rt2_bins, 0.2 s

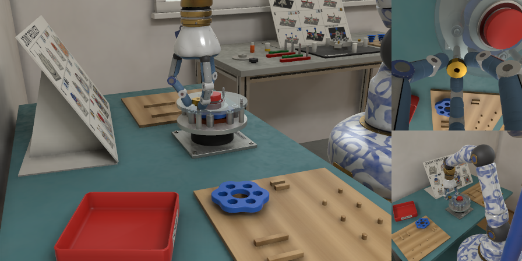R 490 -100 117, 1 0 -100, -89 45 -1, 24, tips 0 -20 147, 18 9 147, -17 10 147. Base. Camera 758 666 361, -30 -88 -36, -94 33 -3

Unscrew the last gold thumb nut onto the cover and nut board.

0 128 128 127 129 127 69 203 128 126 128 131 130 128 125 129 128 128 128 128
